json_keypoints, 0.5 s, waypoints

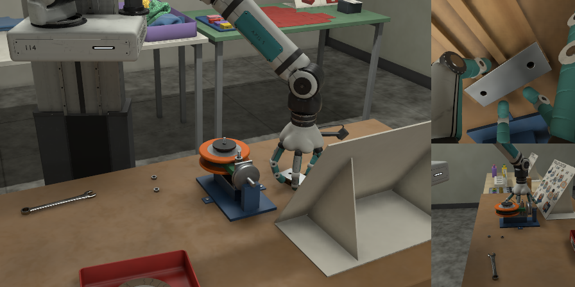R 353 619 27, 0 0 -100, 59 -80 0, 61, tips 0 -39 147, 111 -36 131, 22 31 147, -22 32 147, -111 -36 131. Camera 1439 381 664, -89 3 -45, 3 100 1
{"arm": {"points": [353.6, 619.5, 146.9, 329.2, 652.0, 26.9, 377.5, 586.7, 26.9], "thumb": [0.0, -38.9, 146.7], "index": [110.8, -35.5, 131.2], "middle": [22.3, 31.0, 146.8], "ring": [-22.4, 31.6, 146.9], "little": [-111.2, -36.2, 130.7]}}

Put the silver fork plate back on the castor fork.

{"arm": {"points": [353.7, 619.2, 143.8, 332.2, 647.9, 23.8, 374.7, 590.5, 23.8], "thumb": [0.0, -33.8, 146.7], "index": [112.8, -36.5, 129.2], "middle": [19.2, 26.4, 146.8], "ring": [-19.3, 26.9, 146.9], "little": [-112.9, -36.9, 129.0]}}
